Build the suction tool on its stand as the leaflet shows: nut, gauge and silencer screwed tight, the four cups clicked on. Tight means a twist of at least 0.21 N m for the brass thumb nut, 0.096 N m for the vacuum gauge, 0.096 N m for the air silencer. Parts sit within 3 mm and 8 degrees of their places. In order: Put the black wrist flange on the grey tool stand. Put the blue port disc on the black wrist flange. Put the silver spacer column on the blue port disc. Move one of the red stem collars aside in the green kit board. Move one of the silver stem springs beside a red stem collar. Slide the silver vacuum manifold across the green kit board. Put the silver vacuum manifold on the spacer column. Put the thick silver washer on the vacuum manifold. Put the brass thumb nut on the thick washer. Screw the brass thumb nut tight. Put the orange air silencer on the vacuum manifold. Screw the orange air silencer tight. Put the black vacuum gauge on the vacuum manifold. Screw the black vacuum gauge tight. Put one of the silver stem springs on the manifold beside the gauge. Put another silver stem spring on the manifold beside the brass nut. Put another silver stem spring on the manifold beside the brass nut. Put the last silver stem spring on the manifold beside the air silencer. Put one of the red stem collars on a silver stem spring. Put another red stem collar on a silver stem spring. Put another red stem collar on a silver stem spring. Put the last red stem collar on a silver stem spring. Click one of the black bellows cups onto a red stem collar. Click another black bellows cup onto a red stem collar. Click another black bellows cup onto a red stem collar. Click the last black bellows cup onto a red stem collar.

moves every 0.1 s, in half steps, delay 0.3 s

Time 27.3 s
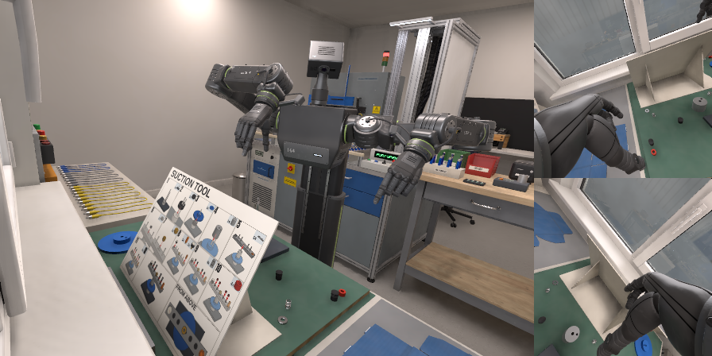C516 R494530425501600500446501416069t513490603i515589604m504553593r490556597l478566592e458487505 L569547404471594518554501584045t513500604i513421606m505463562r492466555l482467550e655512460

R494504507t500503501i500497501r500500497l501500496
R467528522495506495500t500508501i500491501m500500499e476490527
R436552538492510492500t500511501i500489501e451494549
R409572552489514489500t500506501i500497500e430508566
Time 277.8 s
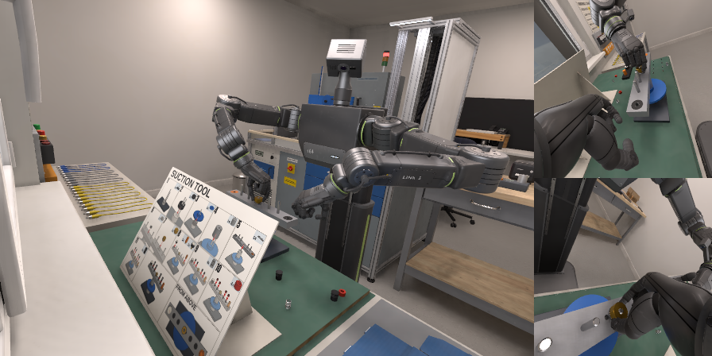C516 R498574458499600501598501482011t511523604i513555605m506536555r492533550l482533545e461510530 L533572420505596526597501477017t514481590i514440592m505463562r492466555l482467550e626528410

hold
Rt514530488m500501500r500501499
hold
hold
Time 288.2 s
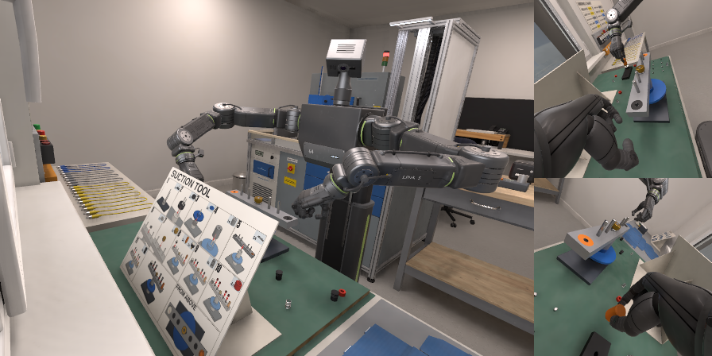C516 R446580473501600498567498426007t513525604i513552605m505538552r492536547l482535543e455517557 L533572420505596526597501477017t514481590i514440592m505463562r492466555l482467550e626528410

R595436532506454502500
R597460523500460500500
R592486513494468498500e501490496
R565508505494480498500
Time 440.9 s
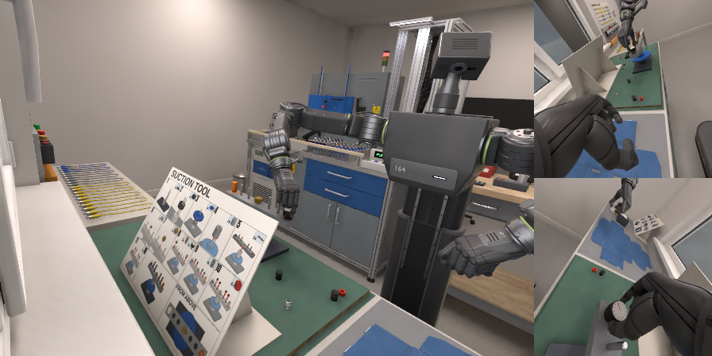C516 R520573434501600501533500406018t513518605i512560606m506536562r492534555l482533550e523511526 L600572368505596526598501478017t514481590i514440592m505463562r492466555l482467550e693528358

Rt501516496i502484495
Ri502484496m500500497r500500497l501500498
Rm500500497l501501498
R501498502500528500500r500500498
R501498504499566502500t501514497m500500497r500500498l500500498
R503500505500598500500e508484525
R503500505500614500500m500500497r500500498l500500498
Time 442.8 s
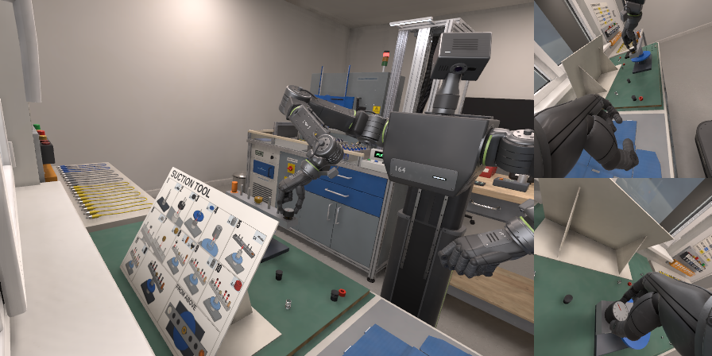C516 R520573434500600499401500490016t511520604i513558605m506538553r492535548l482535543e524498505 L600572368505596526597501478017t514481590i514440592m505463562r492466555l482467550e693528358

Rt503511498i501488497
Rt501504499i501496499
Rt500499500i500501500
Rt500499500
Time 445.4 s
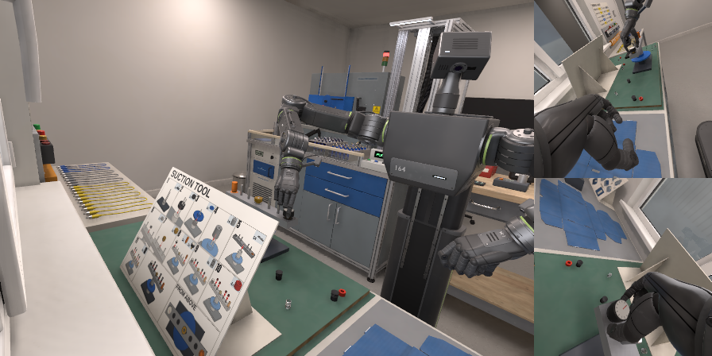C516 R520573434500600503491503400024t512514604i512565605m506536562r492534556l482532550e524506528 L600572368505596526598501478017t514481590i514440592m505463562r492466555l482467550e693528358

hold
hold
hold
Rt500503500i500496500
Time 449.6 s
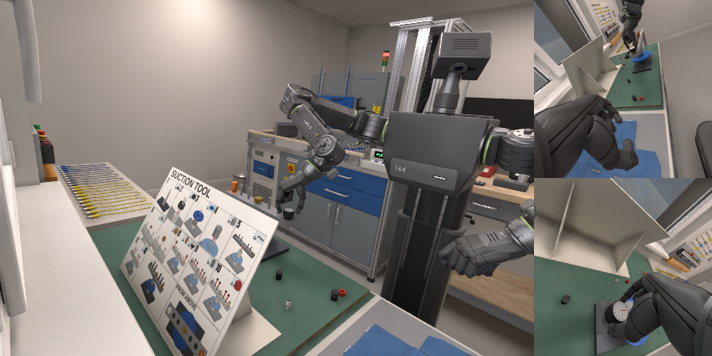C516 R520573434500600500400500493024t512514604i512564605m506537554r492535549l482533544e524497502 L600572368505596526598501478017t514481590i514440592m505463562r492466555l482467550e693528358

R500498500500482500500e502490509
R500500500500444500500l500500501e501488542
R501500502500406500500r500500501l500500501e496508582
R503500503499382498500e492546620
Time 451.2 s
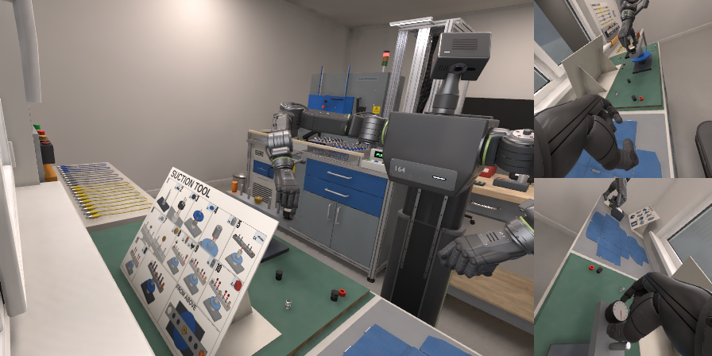C516 R520573434500600501529501404024t512514604i512565605m506536562r492534555l482533550e523512527 L600572368505596526598501478017t514481590i514440592m505463562r492466555l482467550e693528358

hold
Rt500505500i500495500
R499498502
Ri500495500
Rt500504500i500495500
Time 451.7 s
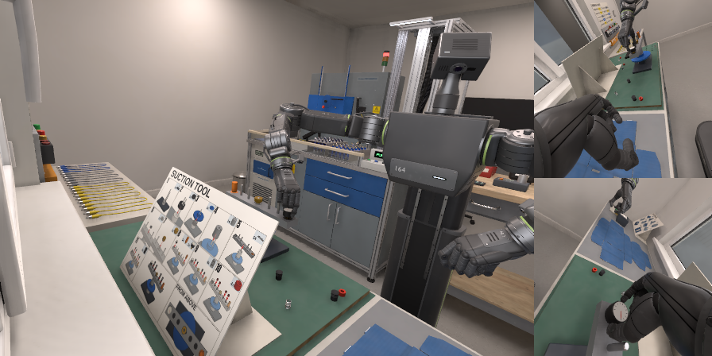C516 R520573434501600500533500405024t512514604i512565605m506536562r492534555l482533550e523513527 L600572368505596526598501478017t514481590i514440592m505463562r492466555l482467550e693528358

Rt500504500i500497500
Rt500499500i500499500
Rt500505499i501493498
Rt501510498i502487497m500500498r500500498l501500498
Rt501515497i502484496m500500497
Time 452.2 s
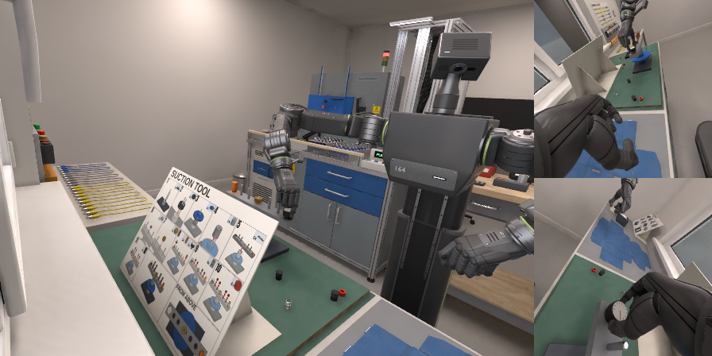C516 R520573434501600500532500405017t513519605i512560606m506536562r492534555l482533550e523513527 L600572368505596526597501478017t514481590i514440592m505463562r492466555l482467550e693528358

Rr500500497
R501498504t501515496i502485496m500500497l500500498
Rm500500497r500500498
R501500502500520500500r500500498l500500498
R501500502502558501500i502484496m500500497r500500498l500500498
R501500502502592501500
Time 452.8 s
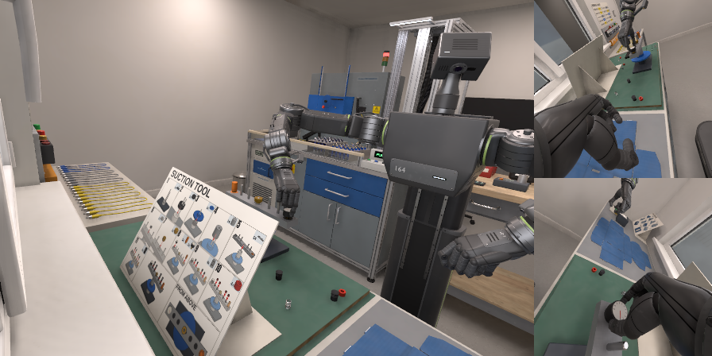C516 R520573434501600500532500405015t513520604i512558605m506536558r492534552l482533547e523513527 L600572368505596526598501478017t514481590i514440592m505463562r492466555l482467550e693528358

R501500502500612500500m500500498r500500498l500501498e504490509
R501498502498620499500
R499498502498626501500t501513497m500501499r500501498
R499498502498630501500
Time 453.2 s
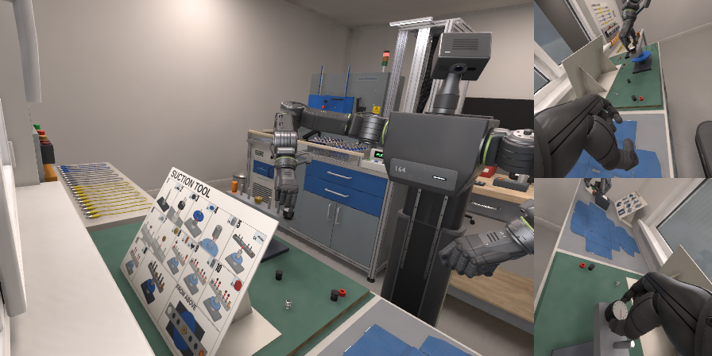C516 R520573434501600502500502400014t513521604i512559605m506536555r492533550l482533545e524511528 L600572368505596526598501478017t514481590i514440592m505463562r492466555l482467550e693528358

R500498500497630503500e486492423
R502498501497630503500e489468397
R502498501499630502500e499434369
R502498501501616502500m500501499r499501499l500501499e512412366
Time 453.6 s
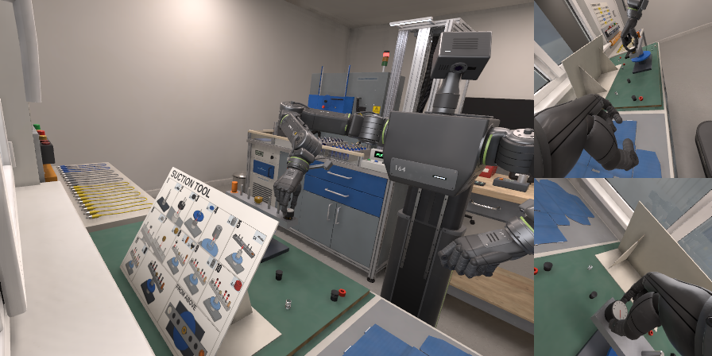C516 R520573434502600501436502423015t513520604i512559605m506537554r492534548l482534544e523511527 L600572368505596526598501478017t514481590i514440592m505463562r492466555l482467550e693528358

R499498502503578503500
hold
R499498502501514502500e507482475
Rt504515496r500501500
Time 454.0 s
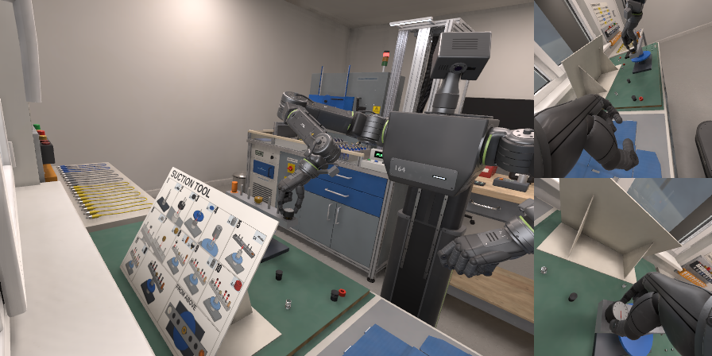C516 R520573434502600498402501482015t511520604i512558605m506538553r492535548l482535543e522503509 L600572368505596526597501478017t514481590i514440592m505463562r492466555l482467550e693528358

hold
R501498502
Rt503513497i502488497
Rt501506499i501495499
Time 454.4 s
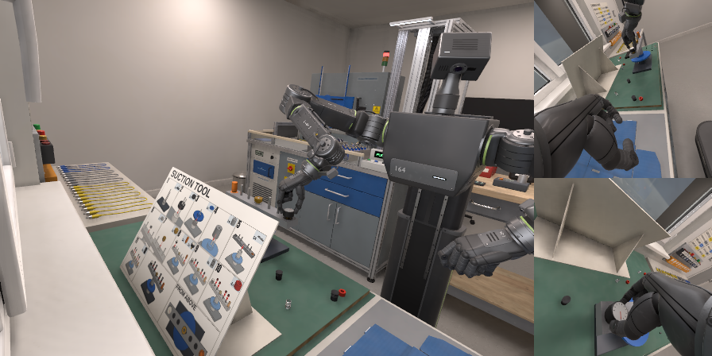C516 R520573434500600499400500493016t511519604i512558605m506538553r491536547l482535543e524498503 L600572368505596526597501478017t514481590i514440592m505463562r492466555l482467550e693528358

Rt500499500i500501500
Rt500499500i500501500
Rt500498500i500501500
Rt500498500i500502500
Rt500496500i500505500
Rt500496500i500506500m500499504r500500503l500499501
Rt501497500i500504500m500500505l500498504
Rt501499500m500500505r500497504l500499503
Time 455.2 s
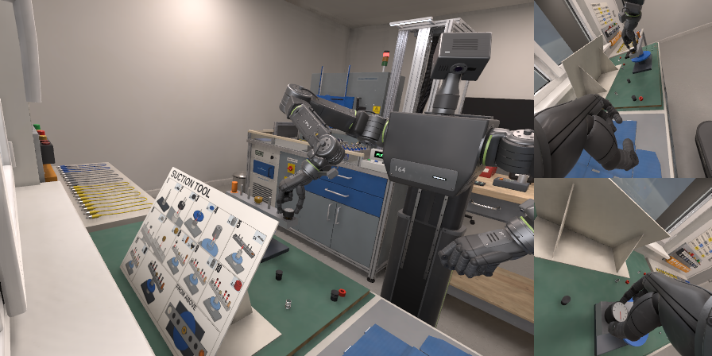C516 R520572434500600499400500493020t511517604i512561606m506538553r491536547l482535543e524498503 L600572368505596526598501478017t514481590i514440592m505463562r492466555l482467550e693528358

Rm499500505r500498505l500500504
Rr500500503l501499503
R501500502500498500500m500499504r500501503l501499503
R499500502500468500500m500500502r500500502l501499502e500492523
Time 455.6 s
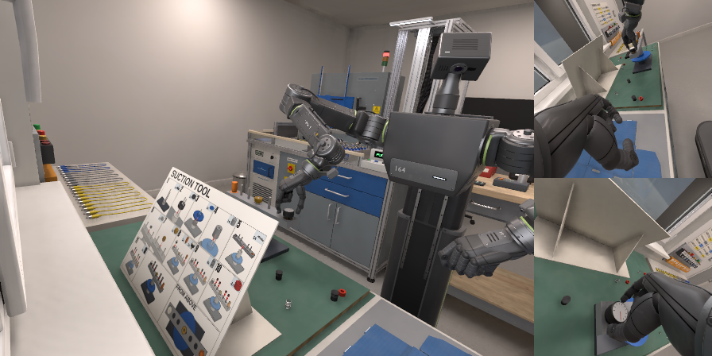C516 R520572434500600499400500493026t512513604i512565606m506538558r491534551l481534546e524498503 L600572368505596526598501478017t514481590i514440592m505463562r492466555l482467550e693528358

R499500502500428500500m500500501
R501498502500394500500m500500501l500500501e494526598
R503498505500376500500e494556621
R500498506500372500500
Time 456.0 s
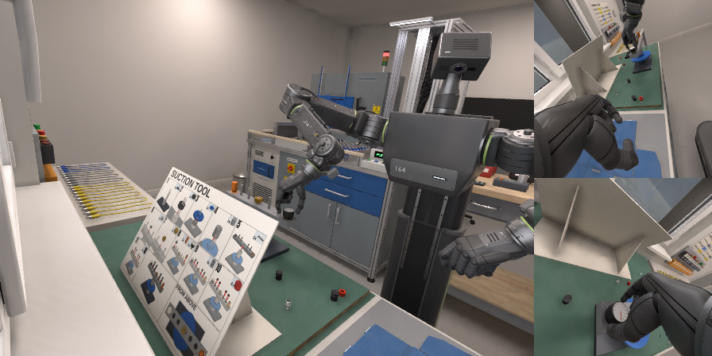C516 R520573434500600499401500484025t512513604i512566606m505537562r492534555l482533549e524497503 L600572368505596526598501478017t514481590i514440592m505463562r492466555l482467550e693528358

R498500506498370499500e506544597
R499498504496372499500
R499498502496376499500
R498496499494380500500e500530516
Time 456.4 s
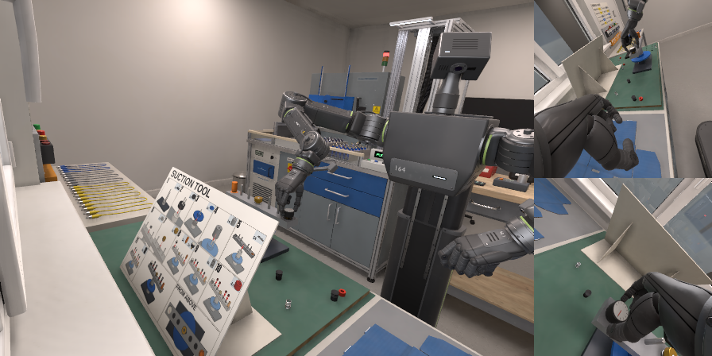C516 R520573434501600502432502426025t512513604i512566606m505537563r492534555l482533550e523503520 L600572369505596526598501478017t514481590i514440592m505463562r492466555l482467550e693528358

R496496499494382500500
R498496499494400498500
R500496500494432498500
hold
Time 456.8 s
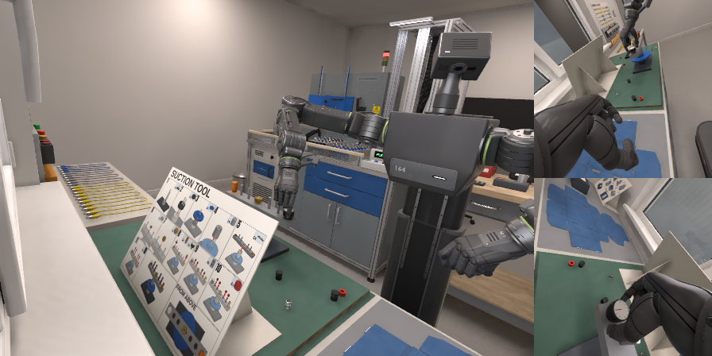C516 R520573434500600502496502400025t512513604i512566606m505537563r492534555l482533550e524506528 L600572368505596526598501478017t514481590i514440592m505463562r492466555l482467550e693528358

hold
R504498501
hold
Rt500502500i500497500
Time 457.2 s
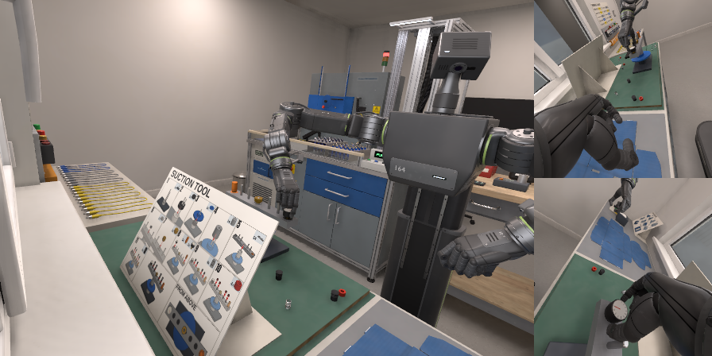C516 R519573434500600500533500405025t512513604i512566606m505537563r492534555l482533550e523512527 L600572368505596526597501478017t514481590i514440592m505463562r492466555l482467550e693528358

Rt500505500i500494500
R502500499
Rt500505500i500494500
R502500501500504500500t500504500i500494500
R501498502502536501500t501501500i501496499
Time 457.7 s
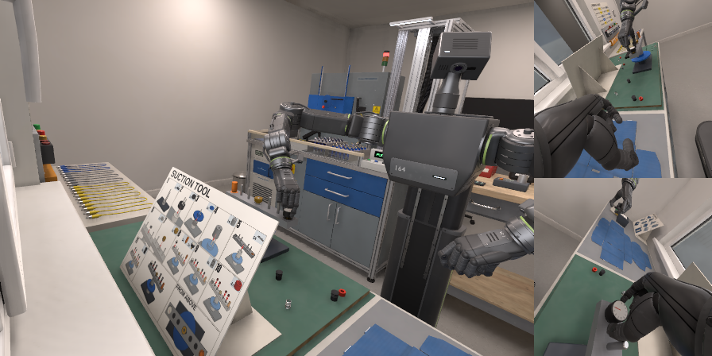C516 R520573434501600500533500406022t512515604i512563606m505537563r492534555l482533550e523512526 L600572368505596526598501478017t514481590i514440592m505463562r492466555l482467550e693528358

R501498502502572501500t501507499i501492498m500500499r500500499l500500499
R502498501500574500500t501512497i502488496m500500497r500500497l501500498
R504496501496550499500t502515496i502484495
Ri502485496m500500497l501501498
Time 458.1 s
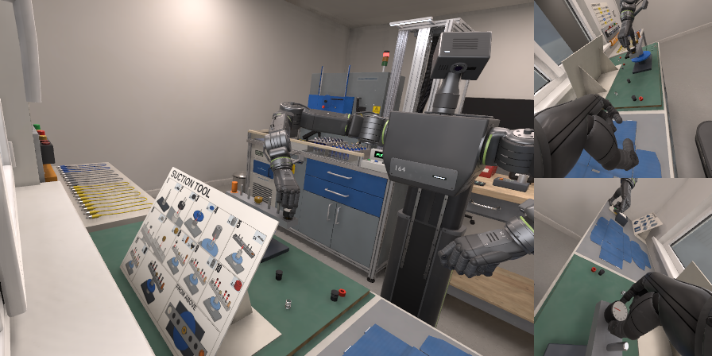C516 R520573433501600500529500404018t512518605i512559606m505537563r492534555l482533550e523511527 L600572368505596526597501478017t514481590i514440592m505463562r492466555l482467550e693528358

Rt503515496i502485496m500500497r500500498l501500498
Rr500500498
Rm500500497r500500498l500500498
R502498501500508500500t504519495i503481494r500500498l500500498
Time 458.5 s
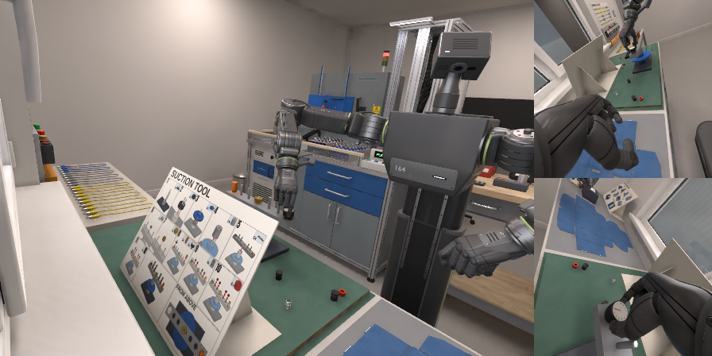C516 R520573434501600500496500400016t511519604i513558605m505537560r492534553l483533548e524508529 L600572368505596526597501478017t514481590i514440592m505463562r492466555l482467550e693528358

R504498501502532501500t504522494i503478493m500500497r500500498
R504498501502558501500r500500498l500501498
R504498501502576501500t505522493m500500498r500501498
R504498501499584502500m500501498e495494480
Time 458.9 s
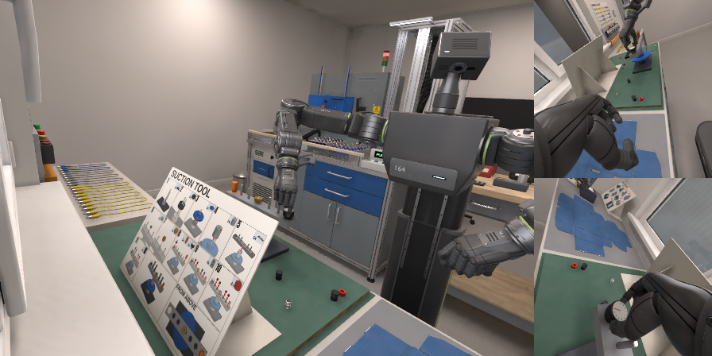C516 R520573434501600500496500400016t511519604i513558605m505537557r492534551l483533546e524508529 L600572368505596526597501478017t514481590i514440592m505463562r492466555l482467550e693528358

R504496501498588501500
R504496501498588501500
R504496499499588502500
R502496499499580502500i503477492r500501499l500501499
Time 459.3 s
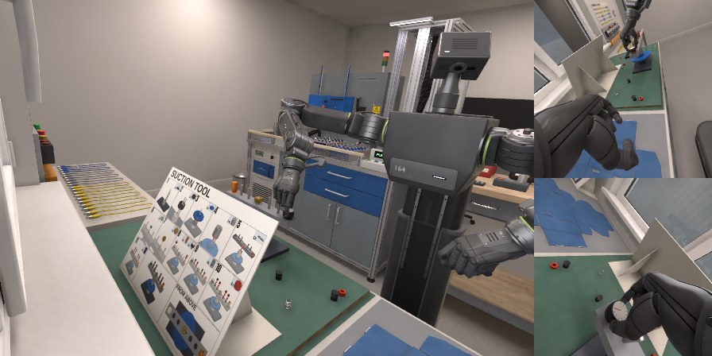C516 R519573434501600501460501408015t511520604i512558605m505537554r492534548l482534544e524508528 L600572368505596526598501478017t514481590i514440592m505463562r492466555l482467550e693528358

R502496499499556502500
R502496501
Rt509521494i504480493r499501499
hold
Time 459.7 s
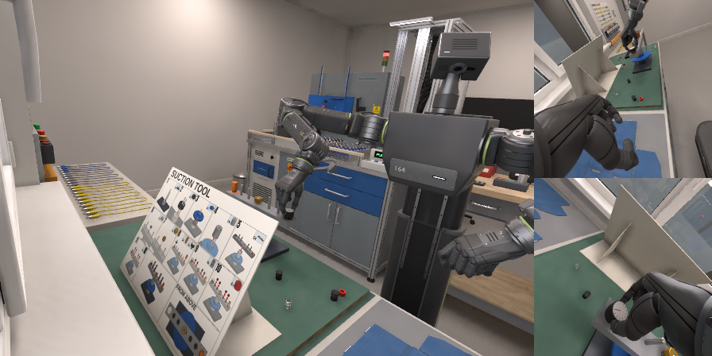C516 R520573434501600499422500437015t510520604i512558605m505538553r492535548l482534543e523508521 L600572368505596526598501478017t514481590i514440592m505463562r492466555l482467550e693528358

Rt510520495i503481494
Rt510522494i502479493
R504496501500520500500e501484475
R504498501501546498500e502464447
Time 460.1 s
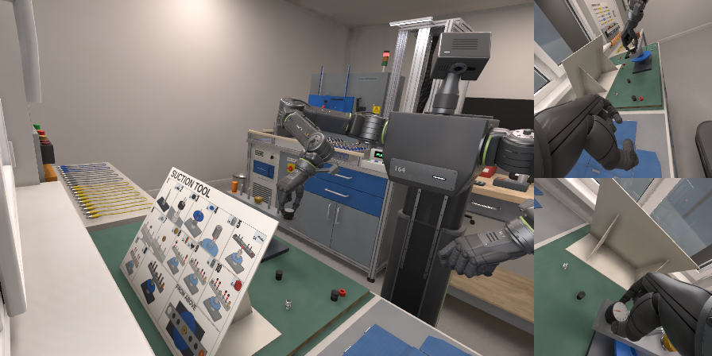C516 R520573434500600499415500448015t509520604i514557605m505538553r491536547l482535543e522508518 L600572368505596526597501478017t514481590i514440592m505463562r492466555l482467550e693528358

R502498501500550500500
R502496499502536501500t510520494i501480493e503472453
hold
Rt511519495i501481494
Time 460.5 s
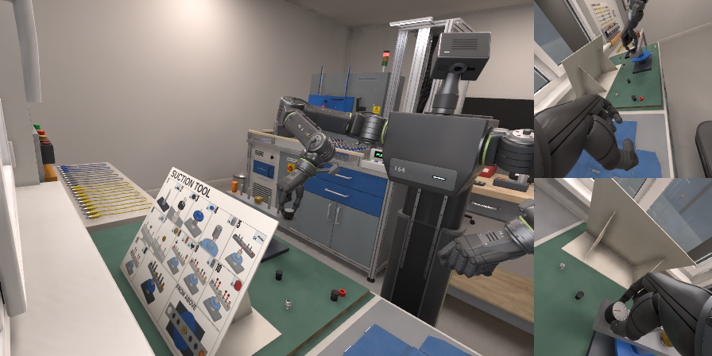C516 R520573434501600499412500452015t509520604i514558606m505538553r491536547l482535543e522506515 L600572368505596526598501478017t514481590i514440592m505463562r492466555l482467550e693528358

R501498502t512518495i502483495
hold
R501498502500510500500t512517495i502485495e501492488
R501498502500532500500i502484495e509468459
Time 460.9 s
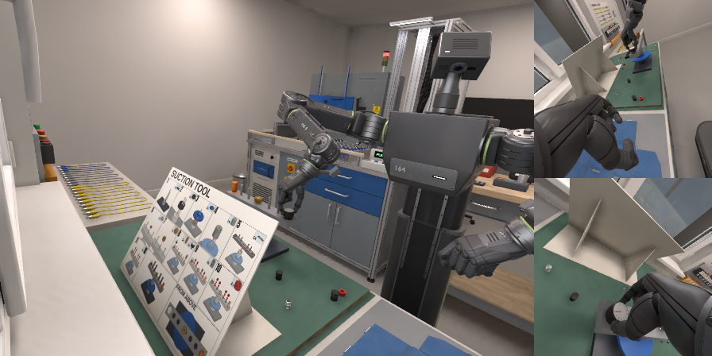C516 R520573434501600499405500469015t509520604i513557605m505538553r491536547l482535543e522503510 L600572368505596526598501478017t514481590i514440592m505463562r492466555l482467550e693528358

R501498502500548500500t510519494i502482494e515454440
R501496502499542502500t510521493i502479493
R501496502499526502500t510522493
Rt504520494
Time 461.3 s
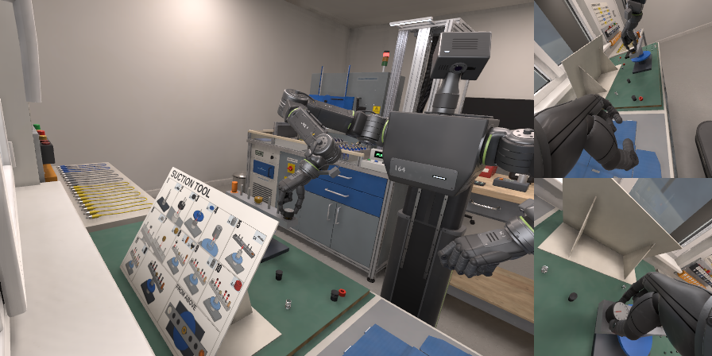C516 R520573434501600499403501477015t512520604i514558605m505538553r491536547l482535543e523501508 L600572368505596526598501478017t514481590i514440592m505463562r492466555l482467550e693528358

Rt499517495i503479493
Rt496513496i503482494
Rt496511497i503484495
Rt498505499i501493498
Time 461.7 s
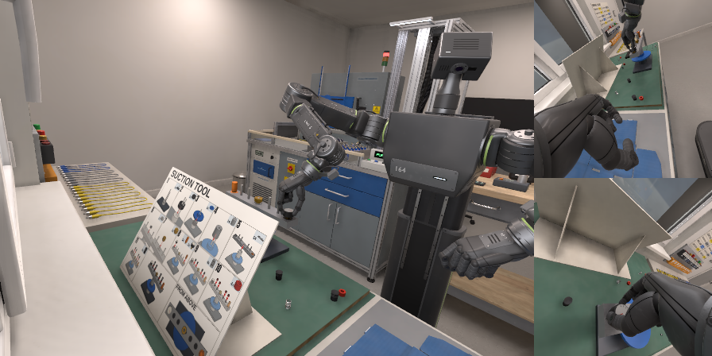C516 R520573433500600499400500492009t521525603i512556605m505538553r491536547l482535543e524496502 L600572368505596526598501478017t514481590i514440592m505463562r492466555l482467550e693528358

Rt501500500i499500500
Rt500499500i499501500
Rt499499500i499501500
Rt499498500i500501500
Rt499496500i500502500
Rt494491500i500506499m500499504r500499503l500499503
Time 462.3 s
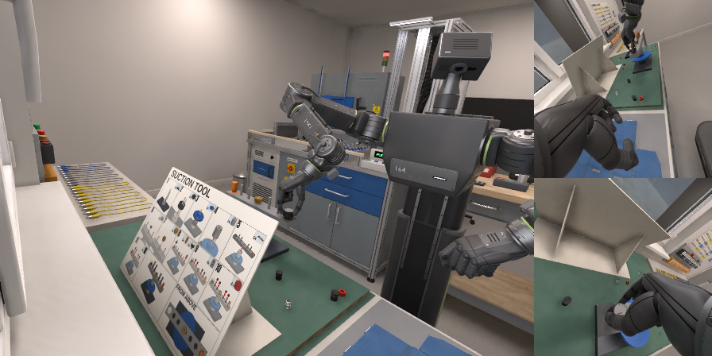C516 R520572434500600499400500492012t523524603i513559606m505538553r491536547l482535543e524496502 L600572368505596526597501478017t514481590i514440592m505463562r492466555l482467550e693528358

R501500502t490490500i500506499m500500505
Rt491493501i500504500m500500505r500498506l501498505
Rt495498501i500501500m500500505r500499503l500499502
Rm500499504
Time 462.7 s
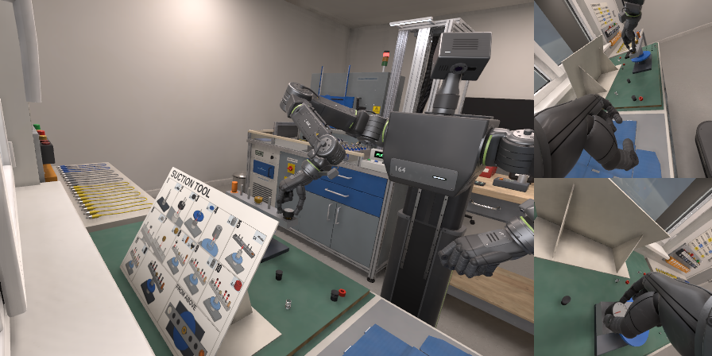C516 R520572434500600499400500493018t522519604i513562606m505538553r491536547l482535543e524496502 L600572368505596526597501478017t514481590i514440592m505463562r492466555l482467550e693528358

Ri500499500m500499504r500500502l500500501
hold
hold
R501480502r500500502l501500501e507476498
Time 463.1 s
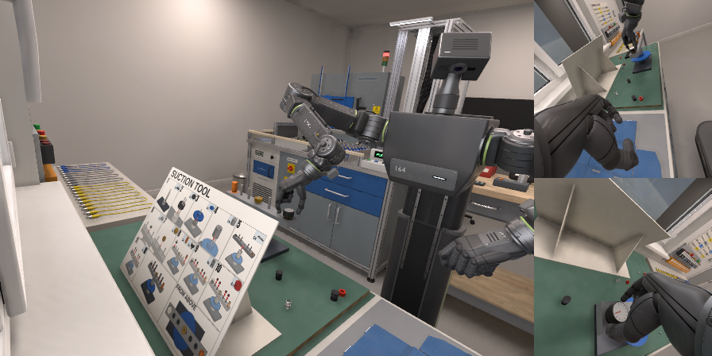C516 R520572434500600499400500492026t513513605i513566605m505537560r491534552l481533547e524496502 L600572368505596526597501478017t514481590i514440592m505463562r492466555l482467550e693528358

R501460502l501500501e515454500
R499436502t499500500l500500501e524430503
R499430504l500500501e532424505
R499444504l500500501e526440503
